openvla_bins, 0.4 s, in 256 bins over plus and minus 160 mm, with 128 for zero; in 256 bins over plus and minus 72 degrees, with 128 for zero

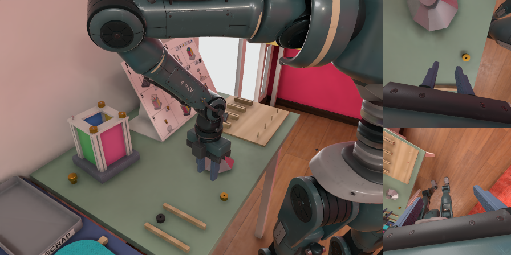R 580 -351 860, 0 83 55, 99 -8 12, 110. L 43 120 804, 1 83 56, 72 38 -58, 36. Base. Camera 614, 0 -83 -55

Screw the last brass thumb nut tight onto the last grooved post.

128 128 128 128 128 128 255 152 148 126 128 122 124 95 128 128 128
